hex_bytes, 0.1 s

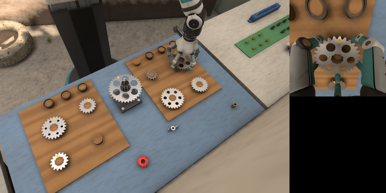R 228 731 618, 0 100 0, 92 0 -39, 119, tips 0 -70 147, 66 -21 147, 39 53 147, -39 54 147, -66 -22 147. Base. Camera 770, 4 88 47, 100 -5 0

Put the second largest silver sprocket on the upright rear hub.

75E7A37578008008005718008008008008008008008008008008008007FC8077F4800800800
